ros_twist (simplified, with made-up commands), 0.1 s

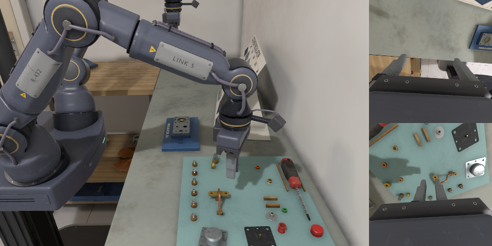R 583 -234 941, 0 0 -100, -39 -92 0, 20. L 424 415 1102, 0 0 -100, 0 -100 0, 110. Base. Camera 498 -761 1350, -4 88 -47, 100 2 -4

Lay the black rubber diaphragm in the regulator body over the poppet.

right_twist: {linear: {x: 0.078, y: -0.221, z: -0.004}, angular: {x: 0.00, y: 0.01, z: -0.46}}
right_gripper: {position: 0.020}
left_twist: {linear: {x: 0.001, y: -0.004, z: 0.001}, angular: {x: 0.00, y: 0.00, z: 0.00}}
left_gripper: {position: 0.110}
cmd_vel: {linear: {x: 0.000, y: 0.000}, angular: {z: 0.00}}
